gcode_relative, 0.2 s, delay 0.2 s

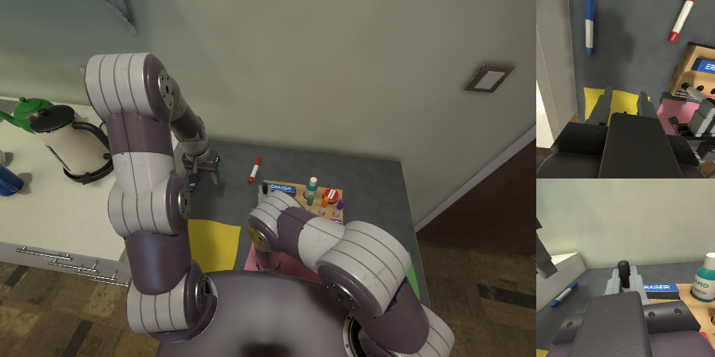R 433 94 944, 98 22 3, 22 -98 0, 17. L 432 281 968, 4 0 -100, 1 -100 0, 45. Base. Head 10 55. Camera 14 14 1613, 57 9 -82, 17 -99 0

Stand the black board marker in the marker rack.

T1 G91 G1 X-0.7 Y0.1 Z-5.3 A0.0 B0.0 C0.0 S0.4
